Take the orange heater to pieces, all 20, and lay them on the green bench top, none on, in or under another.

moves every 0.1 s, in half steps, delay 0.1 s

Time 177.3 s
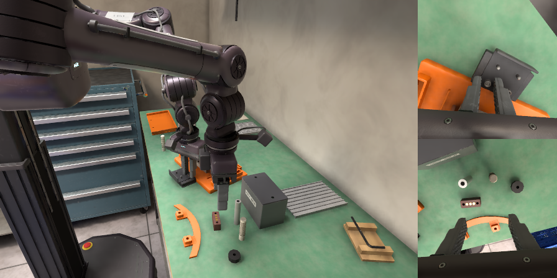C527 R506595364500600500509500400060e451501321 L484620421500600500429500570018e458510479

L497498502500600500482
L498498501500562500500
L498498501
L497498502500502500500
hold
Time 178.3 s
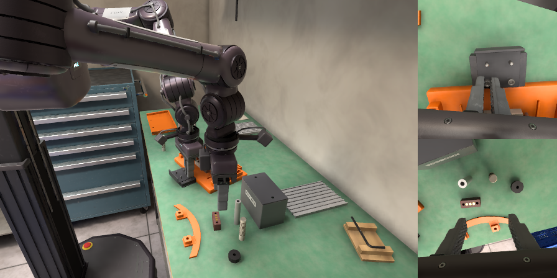C527 R506595364500600500509500400060e451501321 L484620421500600500439500580009e457508478

L498498501499394498500
L498498501500394500500
L498498501500394500500
L498498501500394500500
L498498501499394498500
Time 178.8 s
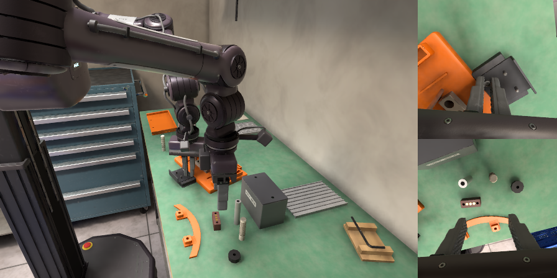C527 R506595364500600500509500400060e451501321 L484620421500600500400500491009e458518482

L498498501499394498500
L498498501500394500500
L498498501500394500500
L498498501499400498510
L498498501499438498508
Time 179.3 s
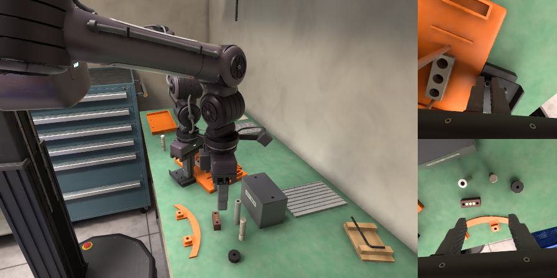C527 R506595364500600500509500400060e451501321 L484620421500600500454500411009e457526485

hold
L498498501500498500500
L497500502500508500500
L496500501500546500500
L496498501500586500500
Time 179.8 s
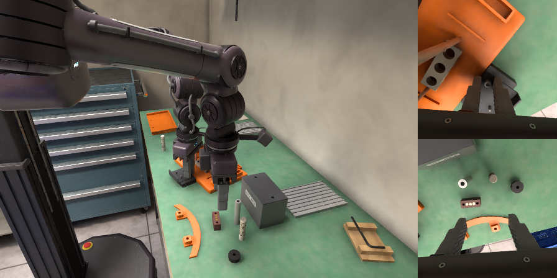C527 R506595364500600500509500400060e451501321 L484620421500600500449500414017e457526485

L497498502500604500500
L498498501500606500500
L497498500500606500500
L497498502500606500500
L497498502498606501500
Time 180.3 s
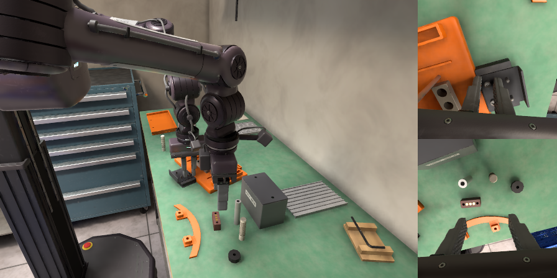C527 R506595364500600500509500400060e451501321 L484620421500600501400500497017e458518482

L497498502498608501500e502460479
L498498501500608500500
L498498501500606500500
L496498501500606500500
L497498502499598498483
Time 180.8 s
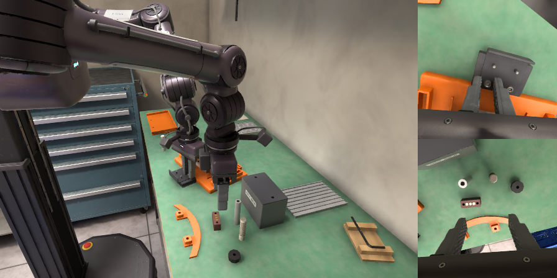C527 R506595364500600500509500400060e451501321 L484620421500600500445500584017e457507477

L497498502500560500500
L500498503500520500500
L498498501
hold
L500498503500500500500
L500498503500492500500
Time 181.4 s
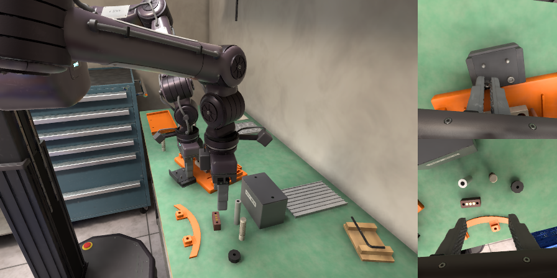C527 R506595364500600500509500400060e451501321 L484620421500600500469500595008e457504475

L498498501500454500500
L498498501500414500500
L498498501499398498500
L500498503499394498500
L500498503500394500500
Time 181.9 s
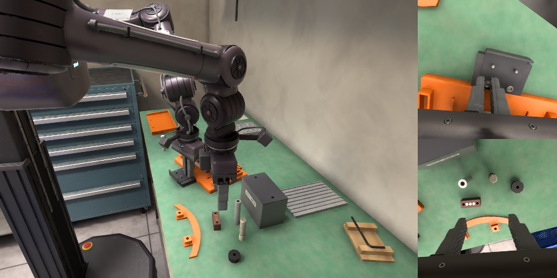C527 R506595364500600500509500400060e451501321 L484620421500600500419500558008e458511480

L498498504500394500500
L498498504500392500500
L497498502500394500500
L497498502500394500500
L497498502500394500500
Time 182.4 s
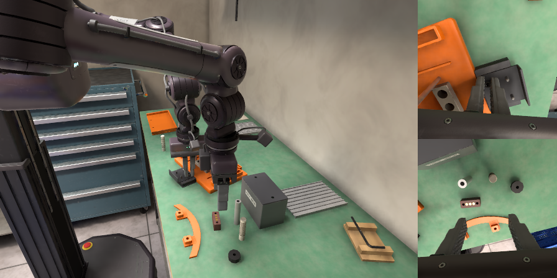C527 R506595364500600500509500400060e451501321 L484620421500600500408500461008e458521484

L497498502500394500500
L497498502500400500510
L497498502500438500509
hold
L497498502500498500500
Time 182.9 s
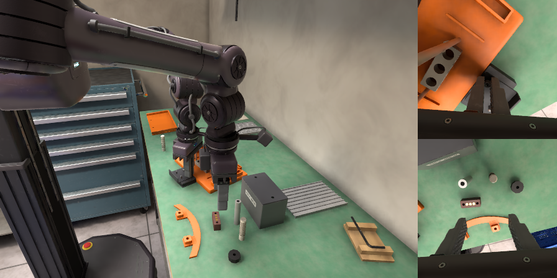C527 R506595364500600500509500400060e451501321 L484620421500600500462500408008e457526486

hold
hold
hold
hold
L497498500500544500500
L496498501500590500500
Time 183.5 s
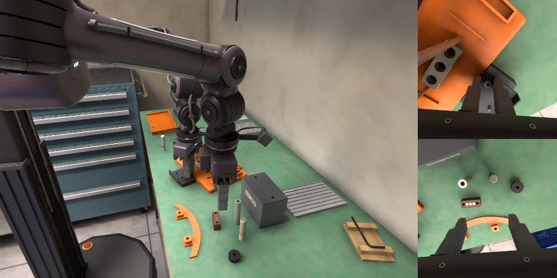C527 R506595364500600500509500400060e451501321 L484620421500600500450500413017e457525485

L497498502500606500500
L497498502500606500500
L498498501499608498500
L498498501499608498500
L498498501500606500500
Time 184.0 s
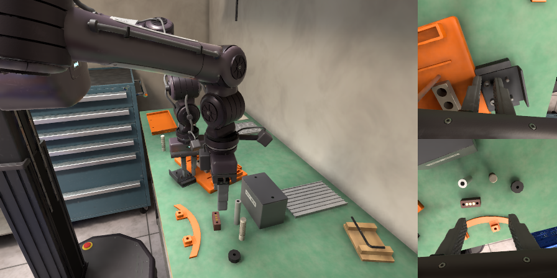C527 R506595364500600500509500400060e451501321 L484620421500600500400500497017e458517482

L497498502500606500500
L497498502500606500500
L498498501500606500500
L498498501500606500500
L497498502500598500483
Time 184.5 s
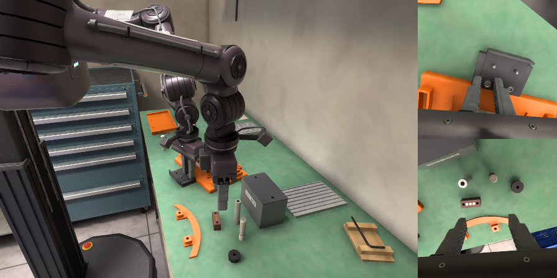C527 R506595364500600500509500400060e451501321 L484620421500600500445500583017e457507477

L497498502498562501500
hold
L498500501500502500500
hold
hold
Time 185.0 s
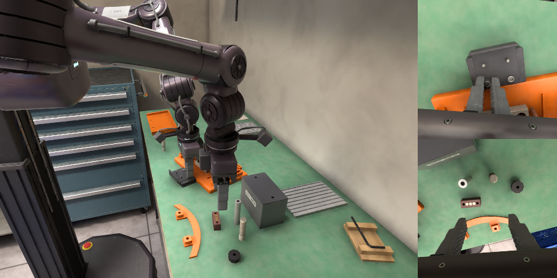C527 R506595364500600500509500400060e451501321 L484620421500600500469500595009e457505476

L497498502500492500500
L497498502500456500500
L498498501500416500500
L498498501500396500500
L498498501499392498500
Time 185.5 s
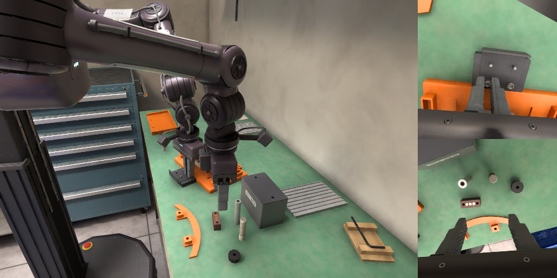C527 R506595364500600500509500400060e451501321 L484620421500600500425500566008e458510479

L498498501499394498500
L498498501500394500500
L498498501500394500500
L498498501500394500500
L498498501499394498500
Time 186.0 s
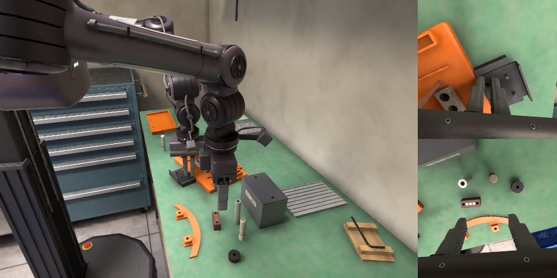C527 R506595364500600500509500400060e451501321 L484620421500600500404500471008e458519483

L498498501499394498500
L498498501500394500500
L498498501500400500510
L498498501500438500509
L498498501500478500500
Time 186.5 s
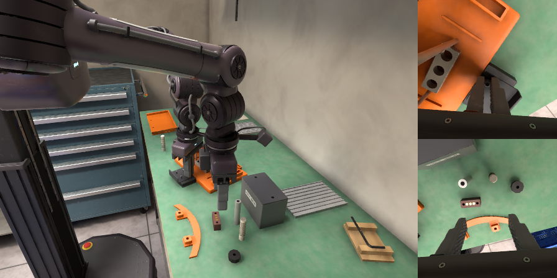C527 R506595364500600500509500400060e451501321 L484619421499600500461500408008e457527485

hold
hold
hold
L496500501499508498500
L497500502499546498500
L497498502500586500500
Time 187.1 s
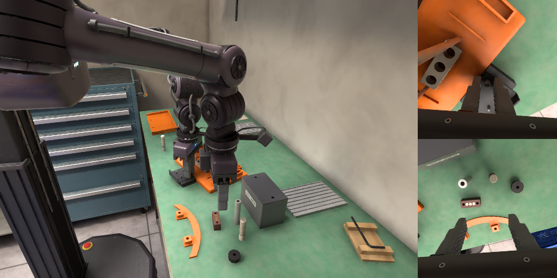C527 R506595364500600500509500400060e451501321 L484620421500600500456500410017e457526485

L496498501500604500500
L498498501500606500500
L498498501500606500500
L497498502500606500500
L497498502500606500500
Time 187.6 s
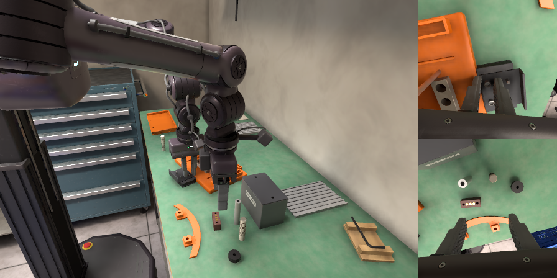C527 R506595364500600500509500400060e451501321 L484620421500600500401500486017e458518482

L497498502500608500500
L498498501500608500500
L498498501498606501500
L496498501498606501500
L497498502500598500483
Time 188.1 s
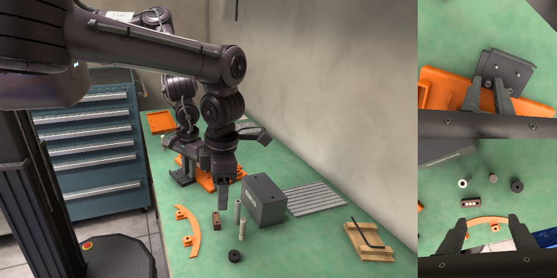C527 R506595364500600500509500400060e451501321 L484620421500600500437500578017e457508478

L497498502500560500500
L497498502500522500500
hold
hold
hold
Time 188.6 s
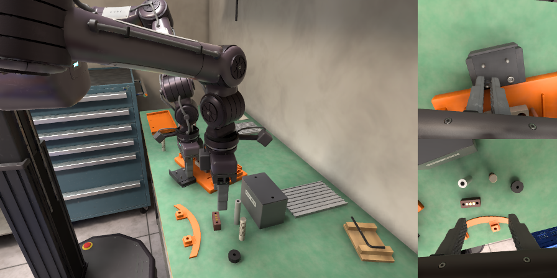C527 R506595364500600500509500400060e451501321 L484620421500600500470500595009e457505476

L498498501500490500500
L498498501500454500500
L498498501500414500500
L498498501499396498500
L498498501499394498500
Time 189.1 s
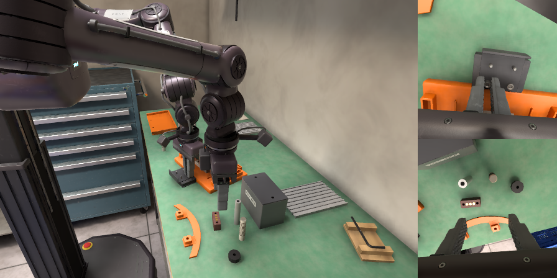C527 R506595364500600500509500400060e451501321 L484620421500600500425500566009e458511479

L500498503500394500500
L497498502500394500500
L497498502500394500500
L497498502500394500500
L497498502500394500500
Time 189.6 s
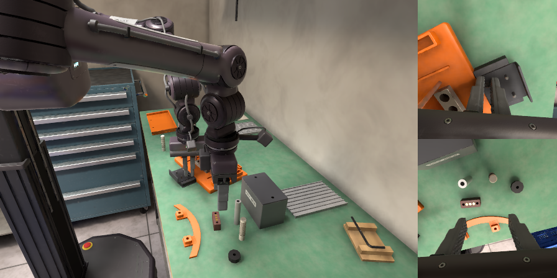C527 R506595364500600500509500400060e451501321 L484620421500600500404500471009e458520483

L497498502500394500500
L497498502500392500500
L497498502500400500510
L497498502500440500508
L497498502500480500500
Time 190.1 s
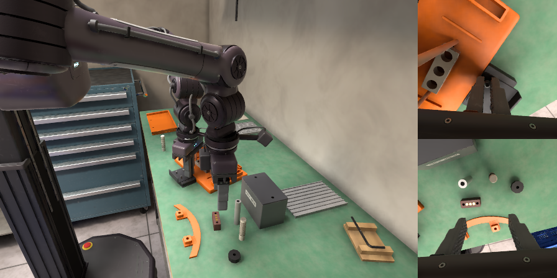C527 R506595364500600500509500400060e451501321 L484620421500600500461500408009e457527485

hold
L496498501500508500500
L497498500500546500500
L498498501500586500500
L498498501500602500500
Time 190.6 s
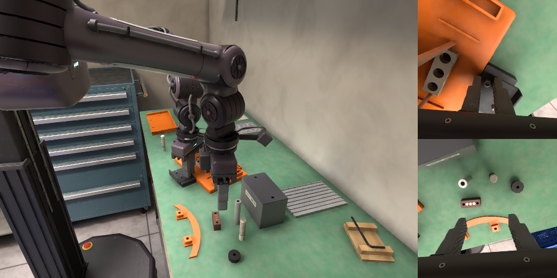C527 R506595364500600500509500400060e451501321 L484619421500600500434500425017e457525485

L498498501499606498500
L496498501499608498500
L496498501500606500500
L497498502500606500500
L498498501500608500500
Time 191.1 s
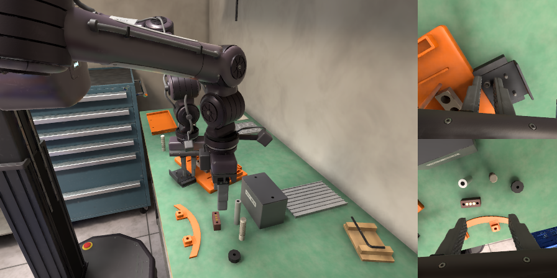C527 R506595364500600500509500400060e451501321 L484620421500600500401500517017e458516482

L498498501500606500500
L497498502500606500500
L497498502500606500500
L497498502500598500483
L498498504500562500500
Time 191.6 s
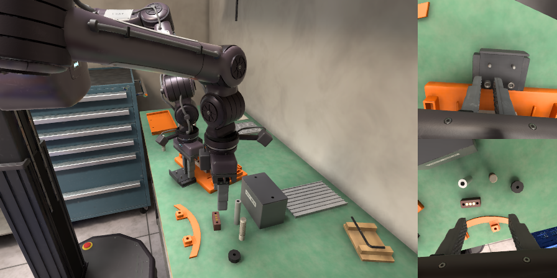C527 R506595364500600500509500400060e451501321 L484619421500600500461500592017e457507477

hold
L498498501
hold
L498498501500500500500
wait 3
L498498501500454500500
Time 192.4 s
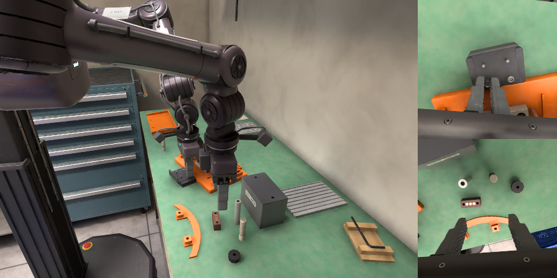C527 R506595364500600500509500400060e451501321 L484619421500600500470500595008e457506477

L498498501500408500500
L498498501500394500500
L498498501499394498500
L498498501499394498500
L498498501500394500500
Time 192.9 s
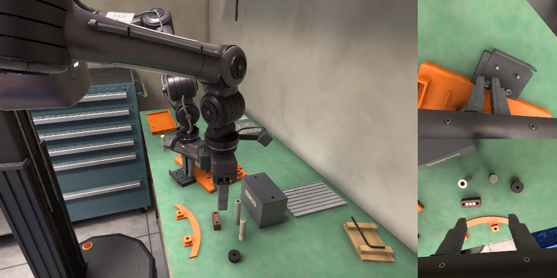C527 R506595364500600500509500400060e451501321 L484619421500600500408500540008e458515481

L498498501500394500500
L498498501499394498500
L497498502499394498500
L497498502500394500500
L497498502500394500500
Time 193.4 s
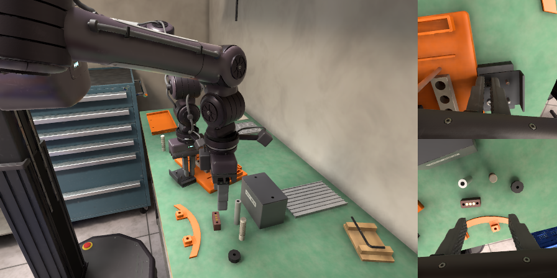C527 R506595364500600500509500400060e451501321 L484619421500600500417500444008e457524485

L497498502500400500510
L497498502500438500509
L497498502500480500500
hold
L496498501500500500500
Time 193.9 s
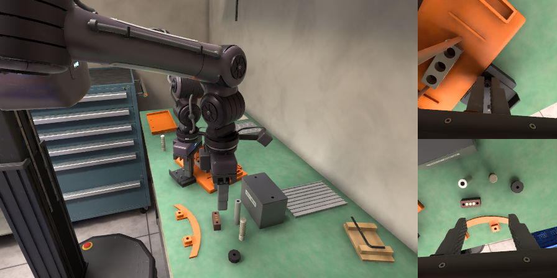C527 R506595364500600500509500400060e451501321 L484619422500600500462500407017e456528486

hold
L497500500500508500500
L498500501500546500500
L498498501499586498500
L498498501499602498500
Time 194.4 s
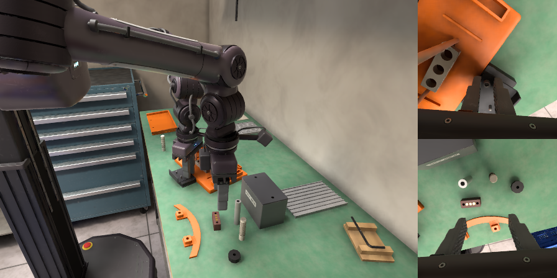C527 R506595364500600500509500400060e451501321 L484620421500600500441500419017e457525485

L497498502500606500500
L497498502500608500500
L497498502500606500500e502464486
L497498502500606500500
L498498501500606500500
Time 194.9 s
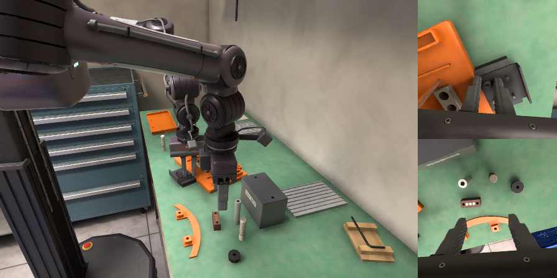C527 R506595364500600500509500400060e451501321 L484620421500600500400500507017e458516482

L498498501500606500500
L497498502500606500500
L497498502500606500500
L498498501500600500483
L498498501500562500500
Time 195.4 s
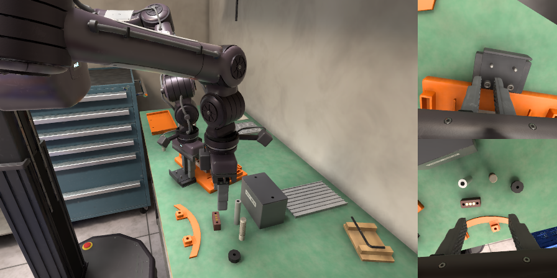C527 R506595364500600500509500400060e451501321 L484620421500600500453500588017e457506477

hold
L497498502500502500500
hold
hold
L498498501500492500500
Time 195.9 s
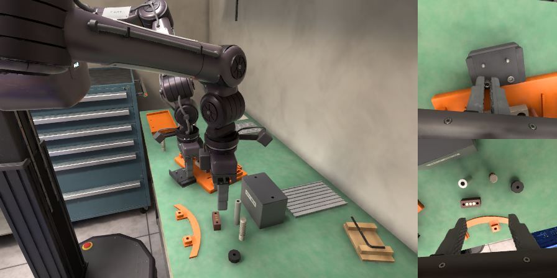C527 R506595364500600500509500400060e451501321 L484620421500600500470500595008e457506476

L498498501500454500500
L498498501500414500500
L498498501500396500500
L498498501499394498500
L498498501499394498500
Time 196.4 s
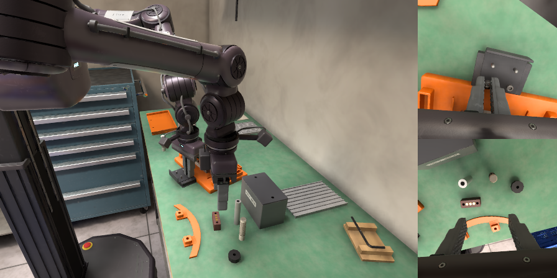C527 R506595364500600500509500400060e451501321 L484619421500600501418500558008e458513480

L498498501500394500500
L497498502500394500500
L497498502499394498500
L497498502499394498500
L497498502500394500500
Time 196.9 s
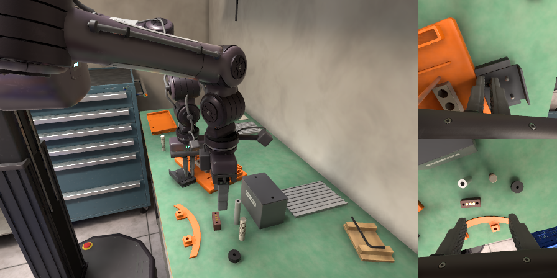C527 R506595364500600500509500400060e451501321 L484619421500600500408500461008e457522484

L497498502500394500500
L497498502500400500510e496520501
L497498502500438500509
hold
L497498502500498500500
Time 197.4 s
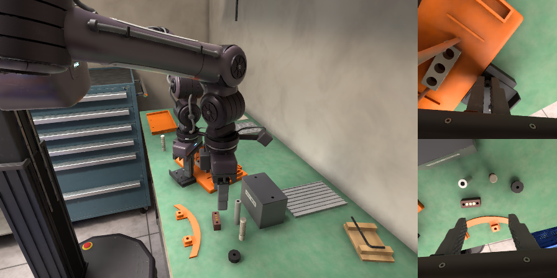C527 R506595364500600500509500400060e451501321 L484619421500600500462500408008e457526485

hold
hold
L497498500500508500500
L497498500500544500500
L498498501500586500500
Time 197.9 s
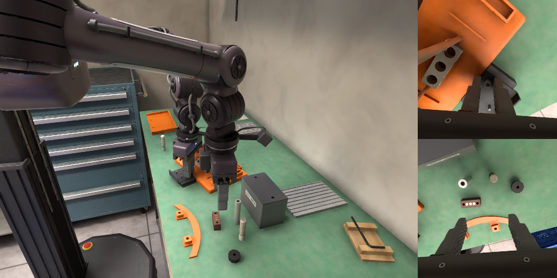C527 R506595364500600500509500400060e451501321 L484619421500600500456500410017e457525485

L497498502499604498500
L497498502497606500500
L497498502500606500500
L498498501500606500500
L497498500500608500500
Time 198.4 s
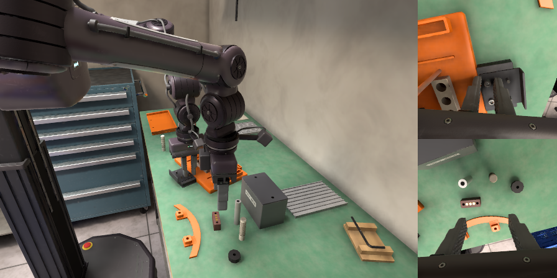C527 R506595364500600500509500400060e451501321 L484619421500600500401500487017e458517482

L498498501500608500500
L497498502500606500500e499464478
L497498502500606500500
L497498502500606500500
L498498501498598501483
